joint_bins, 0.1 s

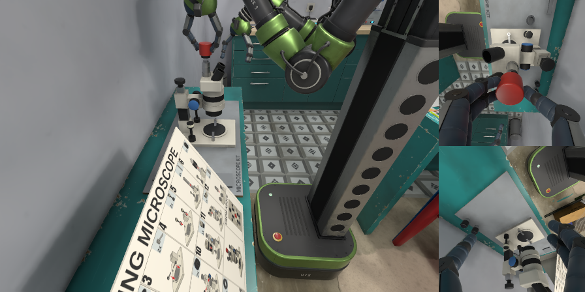R joints 19 -20 141 9 -78 -161, 388 -263 1023, 16 30 -94, -87 49 1, 110, tips 0 -64 145, 12 63 146, -12 63 146. L joints -28 16 125 -9 -101 -157, 486 -3 1126, -2 -16 -99, 100 -7 -1, 30, tips 0 23 145, 12 -25 147, -12 -24 147. Torso joints 714. Base. Camera 394 696 1279, 6 -78 -62, -100 -6 -2

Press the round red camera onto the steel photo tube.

128 128 128 128 128 128 223 128 128 128 128 128 128 128 128 128 128 127 127 128 130 128 31 128 128 128 128 128 128 128 128 128 128 128 128 128
